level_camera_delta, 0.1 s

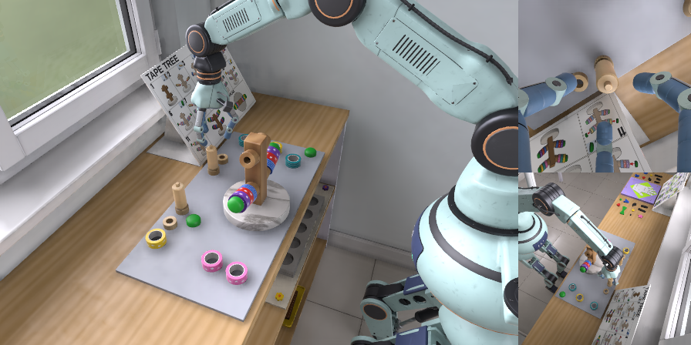R -129 571 864, -3 100 -9, -100 -3 -7, 62, tips 0 -39 147, 34 20 147, -34 19 146. Base. Camera 708, 0 63 78, 100 1 0

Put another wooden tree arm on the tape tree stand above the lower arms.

R495501496509500496499t500500500i500500500m500501500 B500500500
